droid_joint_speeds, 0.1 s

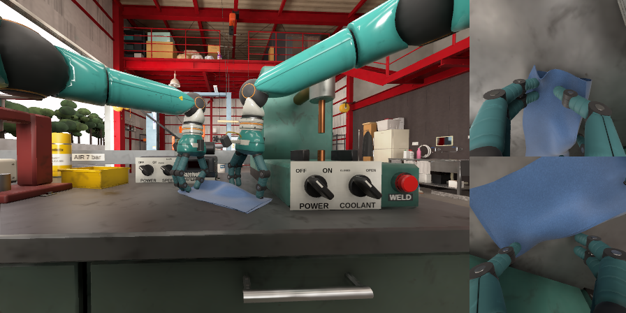R joints 135 47 -102 83 109 -69 28, 595 -51 843, 10 7 -99, 84 53 12, 85, tips 0 -52 145, 12 50 147, -12 50 147. L joints 119 41 -75 59 -86 94 6, 640 103 836, -3 1 -100, 78 -63 -3, 21, tips 0 18 142, 12 -21 144, -12 -21 144. Torso joints 338. Camera 179 -3 930, 100 -4 -2, -4 -100 0

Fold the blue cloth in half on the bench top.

[0.00, -0.01, 0.00, -0.01, 0.00, 0.00, 0.00, 0.32, 0.000, 0.000, 0.000, 0.000, 0.000, 0.000, 0.000, 0.000, 0.000, 0.01, -0.09, -0.03, -0.14, -0.03, 0.02, -0.06, 0.92, 0.000, 0.000, 0.000, 0.000, 0.000, 0.000, 0.000, 0.000, 0.000, 0.000]
